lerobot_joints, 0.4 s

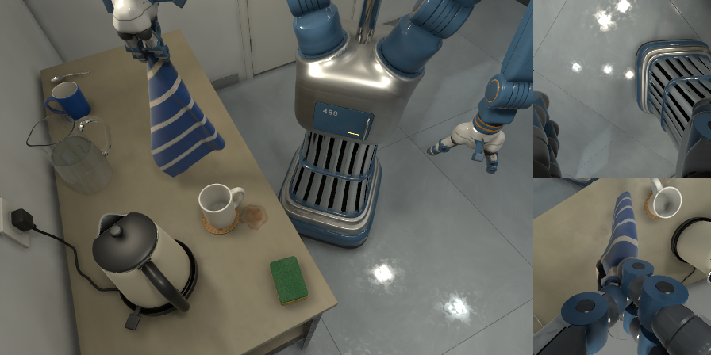R joints -17 37 -50 46 9 99 -38, 523 -335 1219, 0 0 -100, 96 27 0, 0, tips 0 -2 115, 21 5 118, -20 7 119. L joints -2 21 -35 137 -19 16 78, 290 330 871, 0 0 -100, 0 -100 0, 115, tips 0 72 116, 15 -71 117, -15 -71 117. Torso joints 166. Camera 951 52 1584, -51 -22 -83, -33 94 -4
{"right_j1.pos": -17.1, "right_j2.pos": 36.6, "right_j3.pos": -50.3, "right_j4.pos": 46.0, "right_j5.pos": 9.3, "right_j6.pos": 99.4, "right_j7.pos": -38.1, "right_grip.pos": 0, "right_thumb_x.pos": 0.0, "right_thumb_y.pos": -2.1, "right_thumb_z.pos": 114.8, "right_index_x.pos": 20.6, "right_index_y.pos": 5.3, "right_index_z.pos": 118.1, "right_middle_x.pos": -20.1, "right_middle_y.pos": 6.8, "right_middle_z.pos": 118.8, "left_j1.pos": -1.6, "left_j2.pos": 21.2, "left_j3.pos": -35.1, "left_j4.pos": 136.9, "left_j5.pos": -19.2, "left_j6.pos": 15.9, "left_j7.pos": 77.6, "left_grip.pos": 100, "left_thumb_x.pos": 0.0, "left_thumb_y.pos": 72.0, "left_thumb_z.pos": 115.6, "left_index_x.pos": 15.2, "left_index_y.pos": -70.6, "left_index_z.pos": 117.3, "left_middle_x.pos": -15.2, "left_middle_y.pos": -70.6, "left_middle_z.pos": 117.3, "t1.pos": 166.4}

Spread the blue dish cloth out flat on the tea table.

{"right_j1.pos": -21.4, "right_j2.pos": 36.3, "right_j3.pos": -56.3, "right_j4.pos": 49.3, "right_j5.pos": 11.7, "right_j6.pos": 98.4, "right_j7.pos": -5.8, "right_grip.pos": 0, "right_thumb_x.pos": 0.0, "right_thumb_y.pos": 8.8, "right_thumb_z.pos": 107.3, "right_index_x.pos": 15.7, "right_index_y.pos": -3.9, "right_index_z.pos": 113.6, "right_middle_x.pos": -14.9, "right_middle_y.pos": -3.5, "right_middle_z.pos": 112.8, "left_j1.pos": -1.6, "left_j2.pos": 21.2, "left_j3.pos": -35.1, "left_j4.pos": 136.9, "left_j5.pos": -19.2, "left_j6.pos": 15.9, "left_j7.pos": 77.5, "left_grip.pos": 100, "left_thumb_x.pos": 0.0, "left_thumb_y.pos": 72.0, "left_thumb_z.pos": 115.6, "left_index_x.pos": 15.2, "left_index_y.pos": -70.6, "left_index_z.pos": 117.3, "left_middle_x.pos": -15.2, "left_middle_y.pos": -70.6, "left_middle_z.pos": 117.3, "t1.pos": 166.4}
